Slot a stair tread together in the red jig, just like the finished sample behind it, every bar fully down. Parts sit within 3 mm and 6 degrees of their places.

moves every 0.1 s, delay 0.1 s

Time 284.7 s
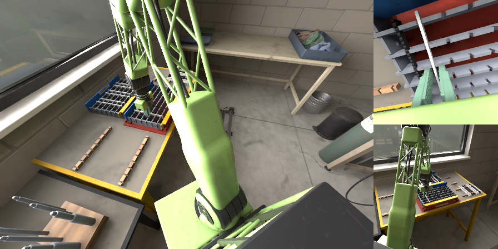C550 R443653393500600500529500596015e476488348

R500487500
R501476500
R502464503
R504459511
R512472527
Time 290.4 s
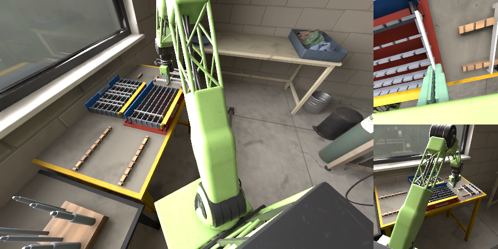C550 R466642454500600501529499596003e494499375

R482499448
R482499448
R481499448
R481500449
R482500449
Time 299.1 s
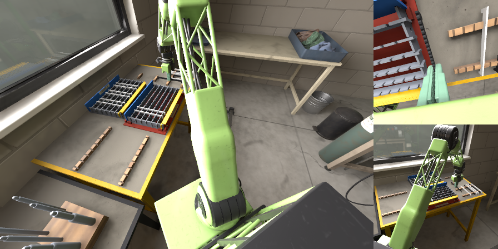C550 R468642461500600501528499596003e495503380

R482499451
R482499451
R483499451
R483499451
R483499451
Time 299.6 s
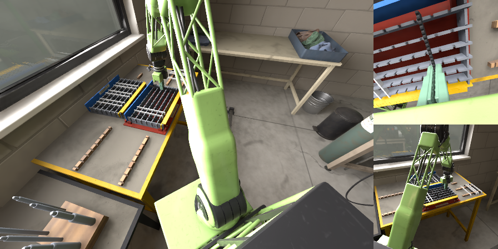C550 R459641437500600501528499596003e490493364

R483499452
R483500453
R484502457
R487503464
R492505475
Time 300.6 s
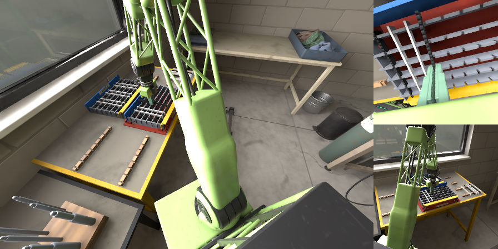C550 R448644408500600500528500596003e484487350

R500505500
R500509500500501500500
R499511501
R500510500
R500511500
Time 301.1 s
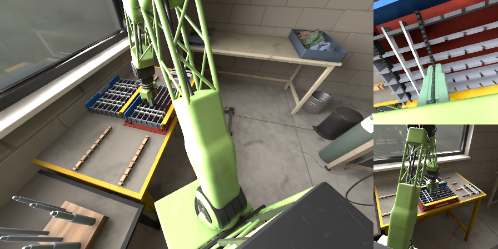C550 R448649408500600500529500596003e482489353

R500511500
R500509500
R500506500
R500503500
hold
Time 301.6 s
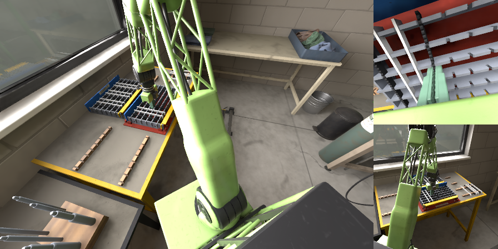C550 R448652409500600500529500596003e480491356

hold
R500502500500500500510
R500501500500500500509
R500500500
R500496500
R500487500
R500477501
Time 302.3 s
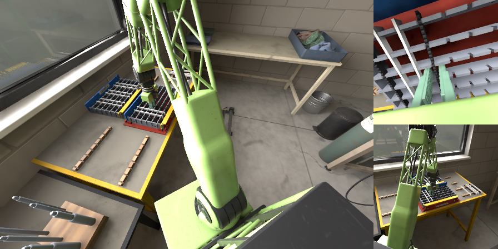C550 R448651408500600500529500596015e481490354

R503467507
R508465517
R515477532
R519494544
R521504550
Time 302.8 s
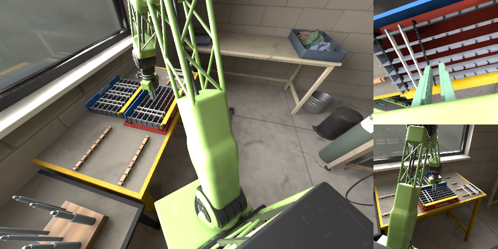C550 R454637422500600500529500596015e489487353

R522506549
R521507549
R521508549
R521507550
R522507550
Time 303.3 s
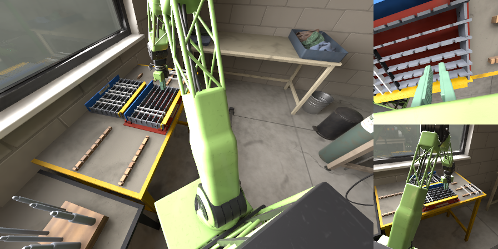C550 R465640446500600500529500596015e494496371

R522507549
R521507549
R521507549
R522508549
R521507549
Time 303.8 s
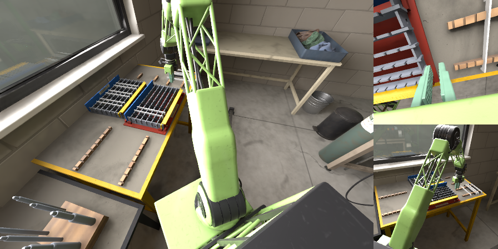C550 R479644476500600500529500596015e501509389

R521507548
R519509543
R516510537
R510510526
R507509514
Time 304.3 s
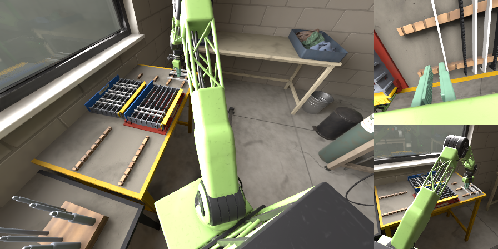C550 R488649497500600500529500596015e506522403

R503505506
hold
hold
hold
R494508501
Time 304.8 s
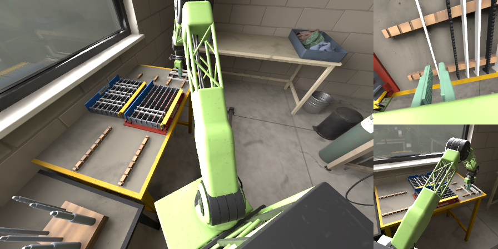C550 R489650500500600500529500596015e506523405

R489515502
R487519503500499500500
R490517503
R492515502
R494512502
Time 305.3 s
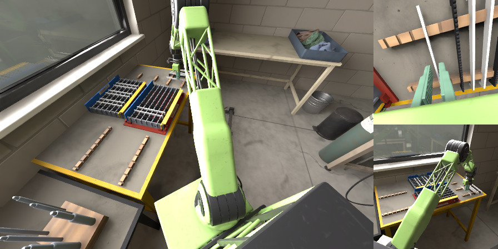C550 R484659501500600500528500596015e502529408

R496506501
hold
hold
R500500500500500500485
R500501500
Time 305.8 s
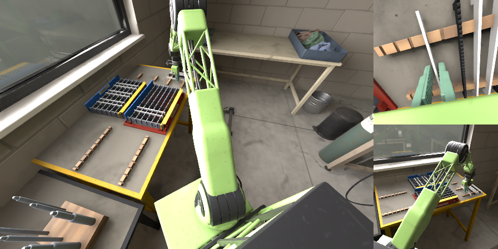C550 R483661501500600500528500596013e501530409

hold
hold
hold
hold
hold
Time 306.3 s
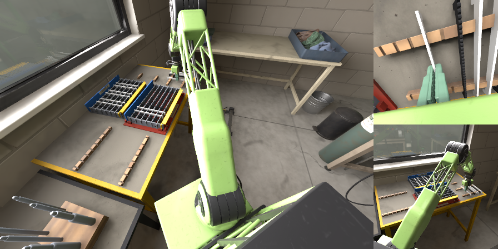C550 R483661501500600500528500596003e501530409

hold
R500490500
R500478499
R499464497
R497459493
R492467477
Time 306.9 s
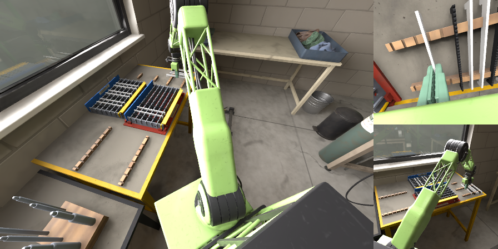C550 R482647500500600501528499596003e502522403

R486481461
R483491454
R483496453
R483499453
R483499452
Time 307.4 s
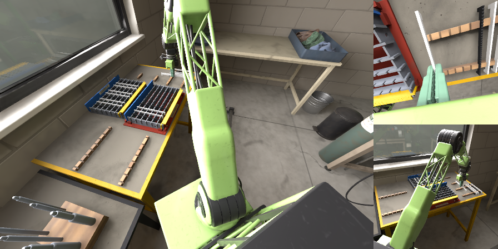C550 R474642478500600501528499596003e498508387

R483499452
R483499452
R482499452
R482499452
R483499453
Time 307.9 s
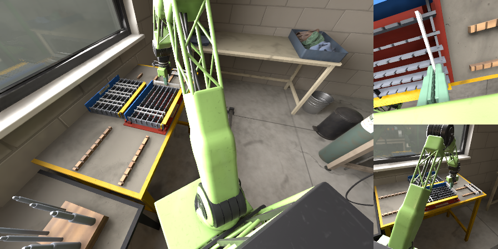C550 R463642449500600501528499596003e492497371

R483499453
R483500453
R483500453
R485502458
R487503466
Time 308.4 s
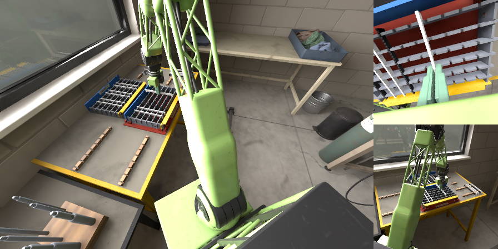C550 R453642423500600501528499596003e487490357

R491506476
R495507486
R498504494
hold
R500500500
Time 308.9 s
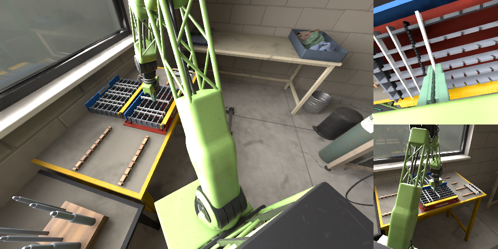C550 R450644416500600500528500596003e485489355

hold
R500501500
R500504500
R500508501500501500500
R500511501
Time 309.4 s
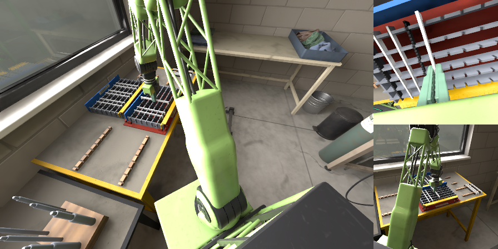C550 R450646416500600500528500596003e484490356

R500511500
R500510500
R500510500
R499509500
R500507500
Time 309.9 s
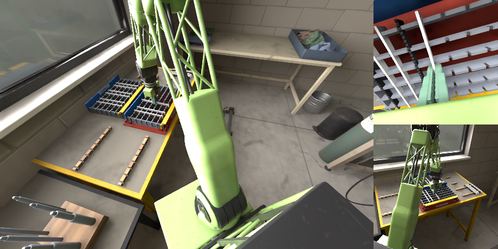C550 R450652416500600500529500596003e482493360

hold
R500503500
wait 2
R500503500500500500510
R500502500500500500509
R500500500
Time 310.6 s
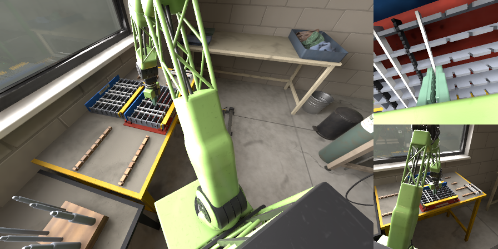C550 R450653416500600500529500596015e482493360

R500496500
R500487500
R500476501
R502464504
R505459511
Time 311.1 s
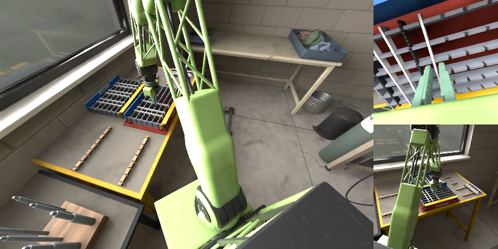C550 R451645417500600500529500596015e485489354

R512472527
R518490543
R520503550
R521505549
R521507550
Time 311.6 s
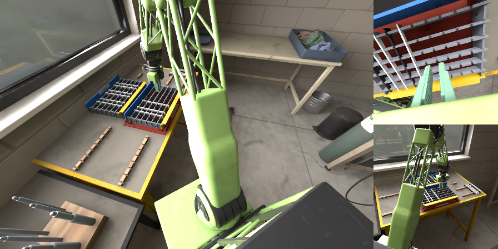C550 R460636439500600500529500596015e492492363

R521509551
R521508550
R521507549
R521507550
R521508550
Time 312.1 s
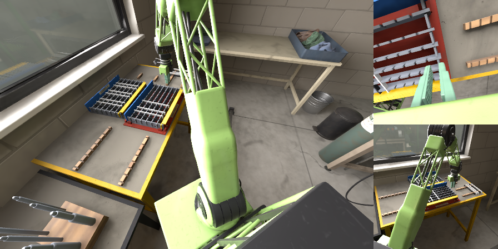C550 R472640467500600500529500596015e498503381

R521508549
R521507549
R521507550
R521508550
R521508550
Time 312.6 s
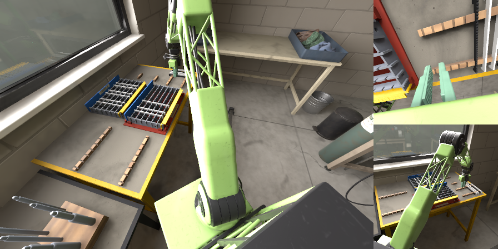C550 R485644494500600500529500596015e504518399

R520508549
R518509544501499500500
R515510537
R511510526
R507510515
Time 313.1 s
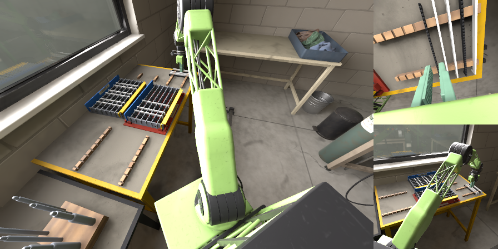C550 R494649516500600500528500596015e509534413

R502505506
R500502502
hold
hold
R494507501
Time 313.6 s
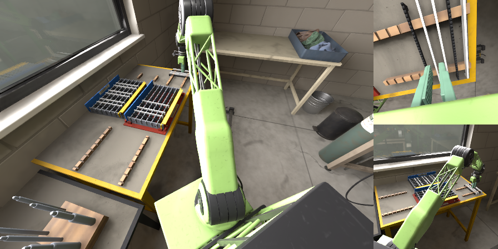C550 R495651518500600501528499596015e509535415

R489514502
R487518502
R489517502500501500500
R492515502
R494512502
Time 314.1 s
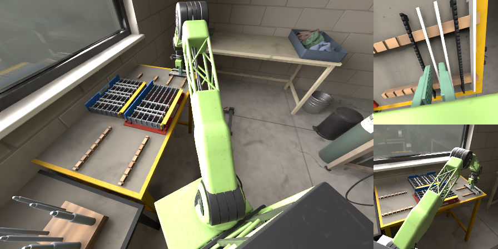C550 R489659519500600500529500596015e505541418

R497506501
hold
hold
R500499500500500500485
R500500500
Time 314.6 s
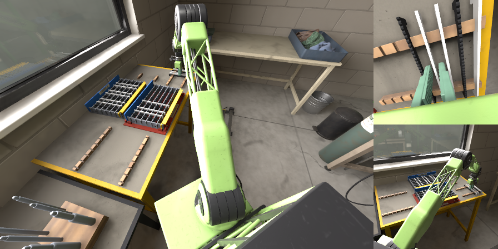C550 R488661519500600500529500596014e505542419

hold
hold
hold
hold
hold
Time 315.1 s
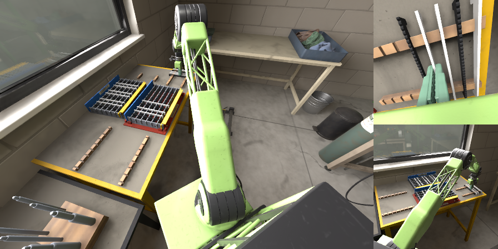C550 R488661519500600500529500596003e505542419

hold
R500488500
R500475499
R498461494
R495457487
R490468471
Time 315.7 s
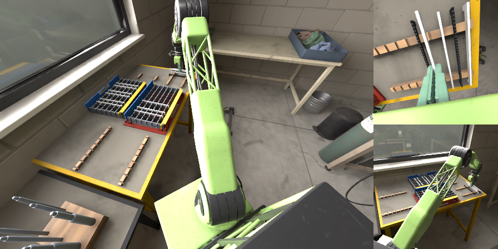C550 R487646516500600501529499596003e505533413

R484484456
R481494449
R482497448
R481499448
R481499448
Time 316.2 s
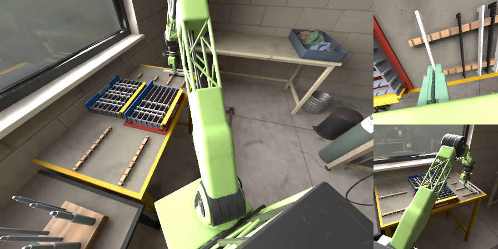C550 R476642486500600501529499596003e500515395

R481499448
R482499448
R482499448
R482499448
R481500448
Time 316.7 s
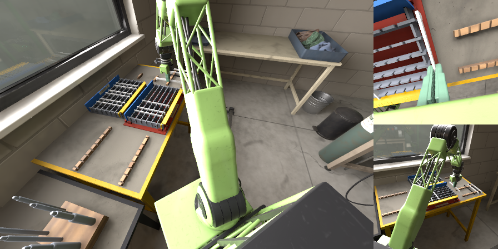C550 R465641457500600501529499596003e494501378

R481499449
R481499449
R481500449
R483501453
R486503460
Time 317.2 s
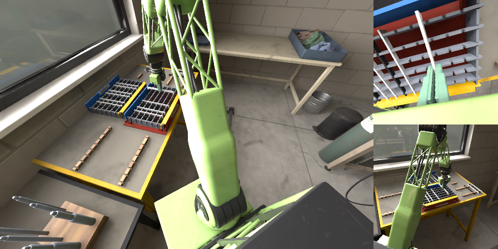C550 R456642433500600501529499596003e488492362

R490506472
R494507484
R498504493
hold
R500500500
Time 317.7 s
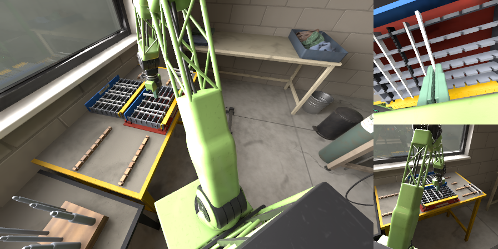C550 R453644424500600500529500596003e486491359

hold
R500501500
R500504500
R500508500
R500511500
R500511500
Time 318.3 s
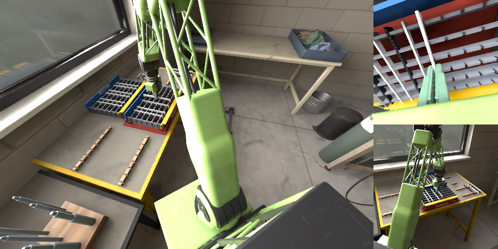C550 R453648424500600500529500596003e485492361

R500511500
R500510500
R500509500
R500506500
R500503500
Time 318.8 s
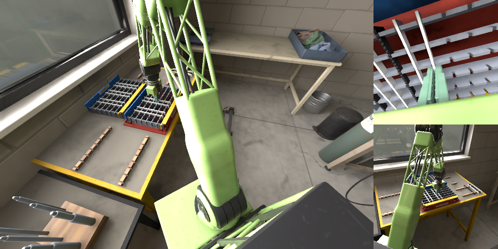C550 R453652424500600500529500596003e483495364

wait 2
R500502500500500500510
R500502500500500500509
R500501500
R500497500
R500487500
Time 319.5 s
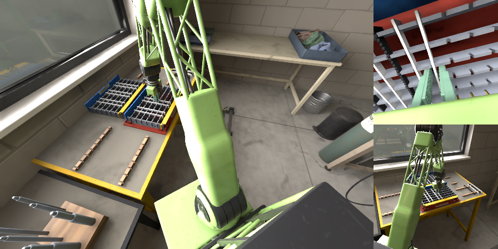C550 R453652424500600500529500596015e483495364

R500477501
R502464503
R505460510
R512472526
R518491542
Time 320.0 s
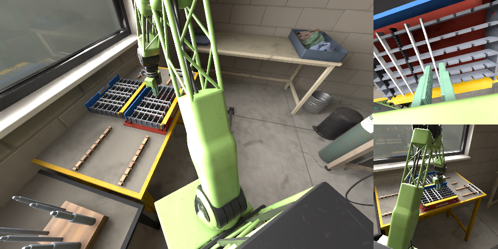C550 R454636428500600501529499596015e490489357

R521503549
R521506549
R521508549
R522509549
R522508548
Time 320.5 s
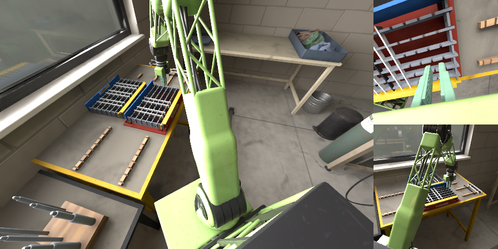C550 R468638457500600500529500596015e495498375

R521509548
R521509549
R521509549
R521508548
R521508548
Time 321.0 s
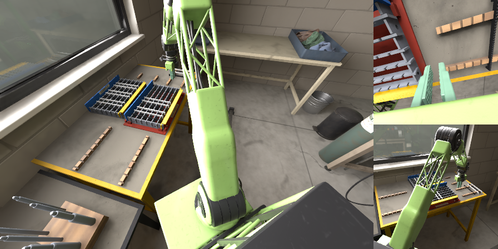C550 R480643484500600500529500596015e501512392

R522508548
R521509548
R519510543
R516511536
R511510524
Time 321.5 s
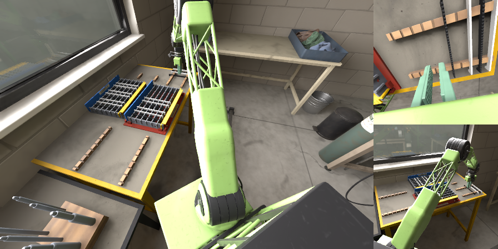C550 R490647506500600500529500596015e507527408

R506510514
R503505506
hold
hold
R499500500
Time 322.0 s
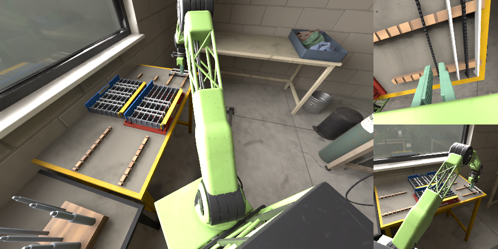C550 R493650512500600500529500596015e508531411

hold
R500500500
R497504501
R490511502
R486517503
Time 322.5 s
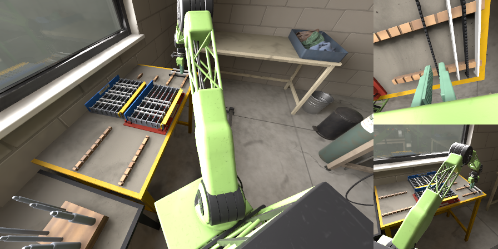C550 R491653512500600500529500596015e507532412

R486518503
R488517503
R490514503500499500500
R494509502
hold
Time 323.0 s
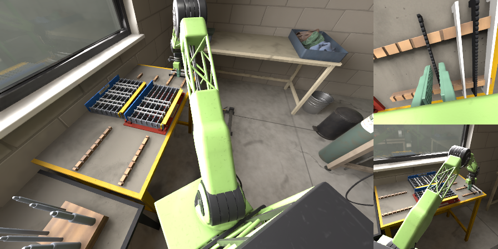C550 R485661514500600500528500596015e503538416

R500501500
R500500500500500500485
hold
hold
hold
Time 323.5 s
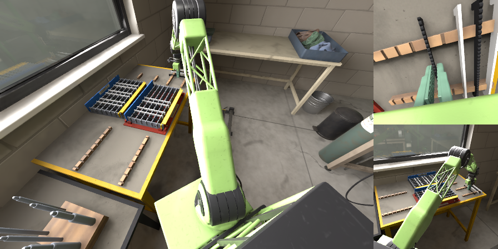C550 R485661514500600500528500596003e503538416

hold
hold
hold
hold
R500488500
R500474499
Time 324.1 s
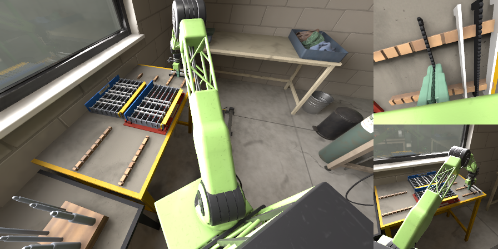C550 R485659513500600500528500596003e503537415

R500460497
R498455493
R491464475
R485480457
R482492449
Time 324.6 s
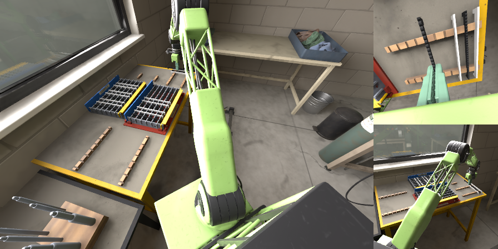C550 R481641503500600501528499596003e502522403

R482498448
R482500448
R482500448
R482500448
R482501447
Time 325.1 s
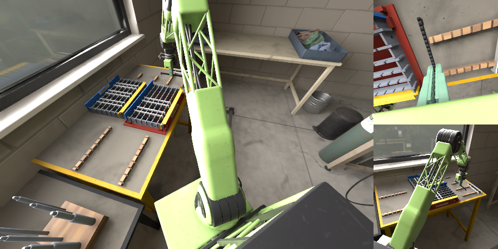C550 R472641477500600501528499596003e496507386

R482500447
R482500448
R482500448
R482501449
R483502453
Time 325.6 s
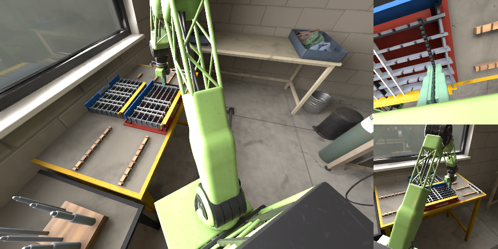C550 R461641448500600501528499596003e491496369

R486504460
R490506472
R494507484
R498505493
hold
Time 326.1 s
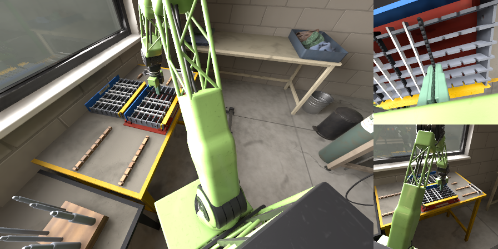C550 R455644431500600500528500596003e487493363

R500500500
hold
R500501500
R499504500500501500500
R499509501
R499511501
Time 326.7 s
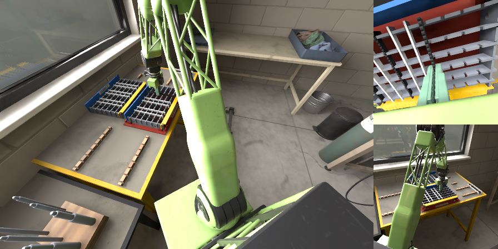C550 R455646431500600500529500596003e487494365

R500510500
R500510500
R500511500
R500509500
R501507500500500500500
